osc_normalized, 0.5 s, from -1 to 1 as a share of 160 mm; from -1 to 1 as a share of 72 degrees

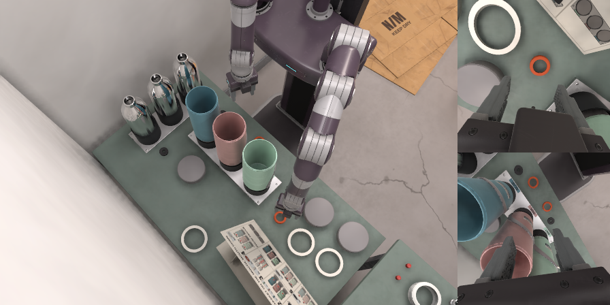R 295 -15 409, 1 1 -100, -91 42 0, 58. L 429 358 118, 6 3 -100, 40 -92 0, 70. Base. Camera 755 446 1574, -22 -27 -94, -71 70 -4

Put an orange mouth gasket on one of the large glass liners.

[-0.182, -0.255, -0.114, -0.002, 0.002, 0.240, -0.39, 0.015, -0.018, -0.094, -0.005, 0.008, -0.006, -0.50, 0.000, 0.000, 0.000]
